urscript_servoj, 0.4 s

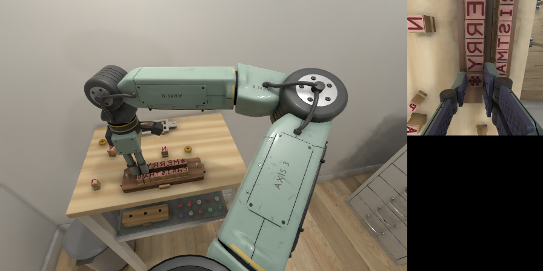R joints 51 112 -78 123 -66 87 163, 595 103 53, 0 0 -100, -100 -1 0, 21. Torso joints 581. Base. Camera 237 -16 476, 72 -14 -68, -19 -98 0
servoj([0.8826, 1.9524, -1.3689, 2.1397, -1.1448, 1.5266, 2.8493])
rq_move(210)
set_torso([0.581])
set_base([0.000, 0.000, 0.0000])

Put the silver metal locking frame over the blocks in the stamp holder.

rq_move(178)
set_base([0.000, 0.000, 0.0001])
